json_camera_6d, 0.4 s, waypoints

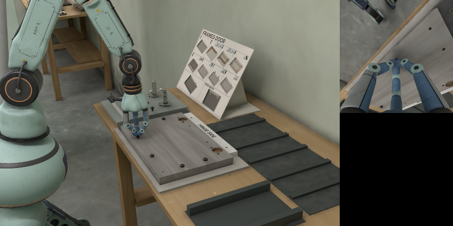R -114 64 1453, 6 91 40, 78 -29 55, 0, tips 0 -7 147, 5 3 147, -6 3 147. Base. Camera 699, -5 -91 -41
{"arm": {"position": [-0.114, 0.064, 1.453], "rotation": [-0.618, -0.285, 0.733, 0.784, -0.293, 0.548], "gripper": 0.000, "thumb": [0.000, -0.007, 0.147], "index": [0.005, 0.003, 0.147], "middle": [-0.006, 0.003, 0.147]}, "base": [0.000, 0.000, 0.000]}

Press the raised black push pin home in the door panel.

{"arm": {"position": [-0.113, 0.072, 1.457], "rotation": [-0.618, -0.285, 0.732, 0.784, -0.292, 0.548], "gripper": 0.000, "thumb": [0.000, 0.001, 0.142], "index": [-0.007, -0.004, 0.140], "middle": [0.005, -0.003, 0.140]}, "base": [0.000, 0.000, 0.000]}
